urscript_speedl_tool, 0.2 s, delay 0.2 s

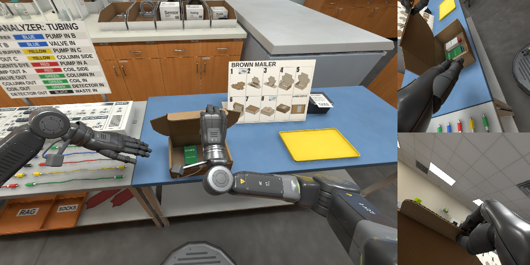R 19 355 405, -8 34 94, 1 -94 34, 0, tips 15 37 124, 21 49 125, 4 51 123, -13 52 121, -27 55 108. L -271 474 293, -9 100 -3, -94 -9 -32, 30, tips 55 -104 74, 26 -144 97, 4 -153 102, -18 -145 97, -39 -121 88. Base. Head -3 46. Camera 1397, 0 74 67, 100 0 0

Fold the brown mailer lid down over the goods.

speedl(in_tool([-0.002, -0.024, 0.002, -0.30, 0.03, 0.00]), a=5) # right
rq_move(255) # right
set_thumb([0.000, 0.000, 0.000]) # right
set_index([0.000, 0.000, 0.000]) # right
set_middle([0.000, 0.000, 0.000]) # right
set_ring([0.000, 0.000, 0.000]) # right
set_little([0.000, 0.000, 0.000]) # right
speedl(in_tool([0.000, 0.000, 0.000, 0.00, 0.00, 0.00]), a=5) # left
rq_move(178) # left
set_thumb([0.000, 0.000, 0.000]) # left
set_index([0.000, 0.000, 0.000]) # left
set_middle([0.000, 0.000, 0.000]) # left
set_ring([0.000, 0.000, 0.000]) # left
set_little([0.000, 0.000, 0.000]) # left
set_base([0.000, 0.000, 0.00])
set_head([0.00, 0.00])
